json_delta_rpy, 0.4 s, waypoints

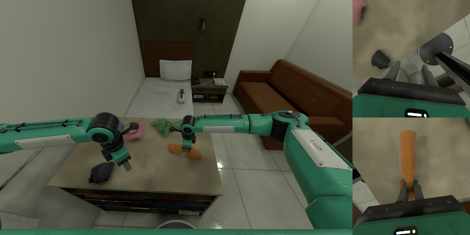R 544 -60 899, 0 0 -100, 99 -14 0, 15. L 378 217 1052, -1 0 -100, -74 -67 1, 60. Base. Head 0 42. Camera 140 2 1520, 74 0 -67, 0 -100 0

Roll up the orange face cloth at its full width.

{"right": {"position": {"x": -26.5, "y": -18.5, "z": 42.6}, "rotation": {"roll": 0.0, "pitch": 0.3, "yaw": -14.5}, "grip": 0.09}, "left": {"position": {"x": -0.7, "y": -0.5, "z": 0.2}, "rotation": {"roll": 0.0, "pitch": -0.1, "yaw": 0.0}}, "head": {"pan": 0.1, "tilt": 0.0}}
